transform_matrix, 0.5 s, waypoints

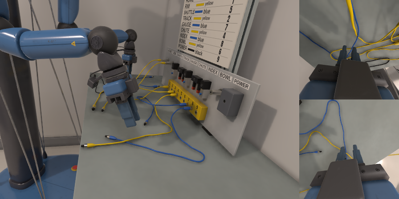R 527 -199 107, 42 0 -91, 0 -100 0, 26. L 305 387 67, 0 0 -100, -8 -100 0, 18. Base. Camera 652 -641 362, -17 91 -38, 97 23 12
right matrix: 0.905 -0.004 0.425 0.527 -0.003 -1.000 -0.002 -0.199 0.425 0.001 -0.905 0.107; gripper: 0.026
left matrix: 0.997 -0.082 0.002 0.305 -0.082 -0.997 0.001 0.387 0.002 -0.001 -1.000 0.067; gripper: 0.018
base: 0.000 0.000 0.000

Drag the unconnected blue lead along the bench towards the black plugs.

right matrix: 0.905 -0.004 0.425 0.526 -0.003 -1.000 -0.002 -0.199 0.425 0.001 -0.905 0.107
left matrix: 0.980 -0.201 0.000 0.300 -0.201 -0.980 0.001 0.373 0.000 -0.001 -1.000 0.024
